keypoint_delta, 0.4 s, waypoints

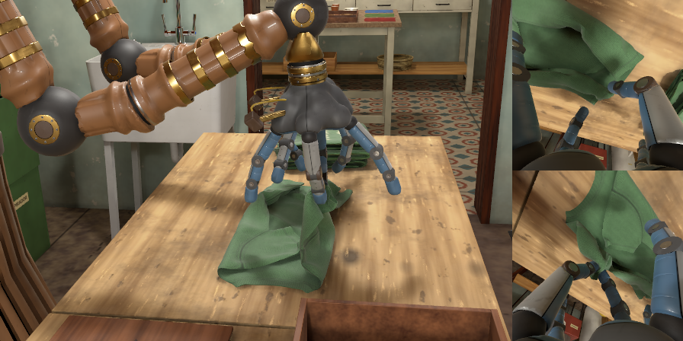R 92 386 971, 10 99 -3, 19 1 98, 0, tips 0 -11 179, 116 0 177, 1 9 179, -116 0 177. L 113 428 1225, 12 99 -8, -80 14 58, 60, tips 0 40 179, 146 0 158, 0 -39 179, -146 0 157. Camera 500, -1 34 94, 100 3 0

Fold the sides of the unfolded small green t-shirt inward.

R524483490501499503498500494t500528481i501500500m499462470r500500500 L500500500496500503503499497t500500500i500500500m500501500r500500500
